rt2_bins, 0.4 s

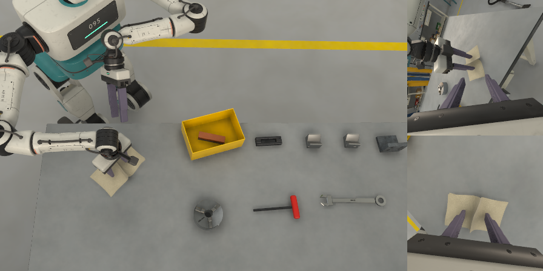R 493 -254 22, -2 0 -100, 9 -100 0, 58. L 394 -138 116, 55 -48 -68, -78 1 -63, 60. Camera 914 -422 1306, -20 34 -92, 73 67 8

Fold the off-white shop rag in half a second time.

0 128 128 128 128 128 128 209 128 128 128 128 128 128 135
